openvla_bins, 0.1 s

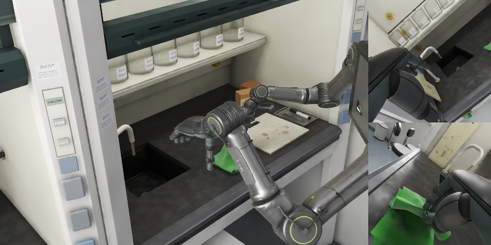R 243 85 1972, -15 94 31, -73 10 -67, 1, tips 18 49 145, 25 66 148, 5 69 148, -15 66 145, -33 68 130. L 41 86 1291, -9 76 64, 51 59 -63, 114, tips 18 13 147, 25 -124 148, 5 -125 149, -15 -125 145, -33 -123 122. Camera 1117, -5 -88 -47

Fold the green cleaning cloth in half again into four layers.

126 122 124 128 129 126 1 128 128 128 128 128 128 128 128 128 128 128 128 128 128 128 128 128 128 128 128 128 255 128 128 128 128 128 128 128 128 128 128 128 128 128 128 128
